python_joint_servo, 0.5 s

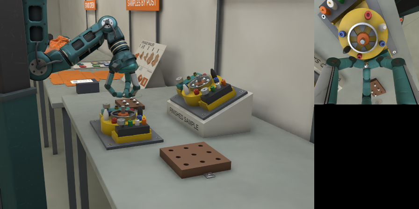R joints 35 -11 133 -36 -101 -127, 243 -188 107, 1 1 -100, 19 98 1, 10, tips 0 -14 136, 11 6 136, -11 6 136. Torso joints 796. Base. Camera -704 -847 400, 84 47 -27, 49 -87 0
arm.servo_j([0.608, -0.185, 2.316, -0.628, -1.762, -2.224])
arm.gripper.move(0.010)
arm.move_thumb(0.000, -0.014, 0.136)
arm.move_index(0.011, 0.006, 0.136)
arm.move_middle(-0.011, 0.006, 0.136)
torso.move(0.796)
base.move(0.000, 0.000, 0.000)

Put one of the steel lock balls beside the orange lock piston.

arm.servo_j([0.944, -0.230, 2.236, -0.553, -1.558, -2.300])
arm.gripper.move(0.000)
arm.move_thumb(0.000, -0.011, 0.133)
arm.move_index(0.006, 0.003, 0.132)
arm.move_middle(-0.005, 0.003, 0.131)
